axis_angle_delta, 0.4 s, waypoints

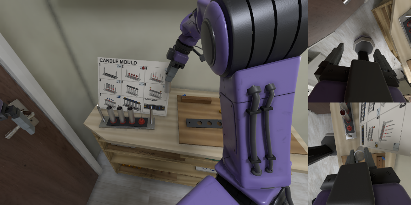R 495 -380 1116, 20 27 -94, 82 -57 0, 29. L 511 186 1106, 0 0 -100, 0 -100 0, 94. Base. Head -34 43. Camera 119 -46 1426, 60 -41 -69, -56 -83 0

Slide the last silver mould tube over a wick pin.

right position: 2.7 13.6 -1.4; rotation: 0.01 0.00 1.00 26.6; gripper: 1.9
left position: 0.0 0.0 0.0
base: 0.0 0.0 0.0
